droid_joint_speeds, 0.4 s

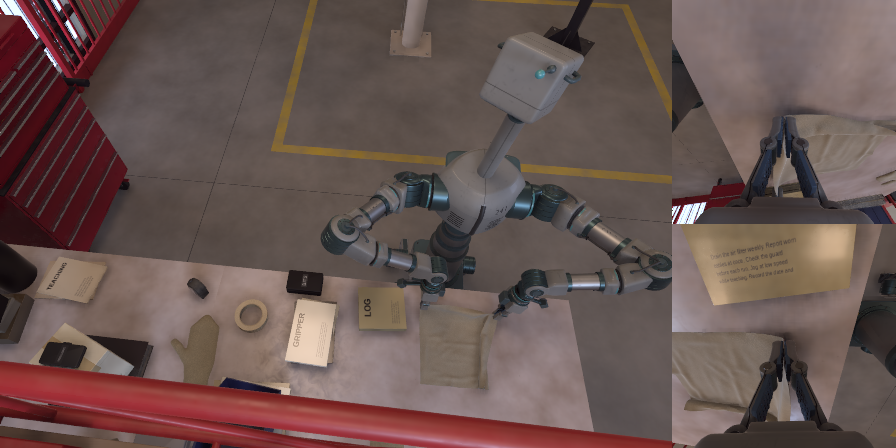R joints 123 39 -119 137 -94 68 4, 366 -131 353, 12 1 -99, -99 -2 -12, 2. L joints 114 47 -111 137 -98 64 0, 372 116 353, 13 -20 -97, 99 0 13, 2. Torso joints 232. Base. Camera 940 -355 1727, -53 -7 -84, -12 99 -1

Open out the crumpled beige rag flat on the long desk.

[-0.08, -0.01, -0.04, 0.05, -0.06, -0.03, 0.08, 1.00, -0.08, -0.01, -0.05, 0.07, -0.11, 0.00, 0.10, 0.97, -0.001, 0.000, 0.000, 0.000]
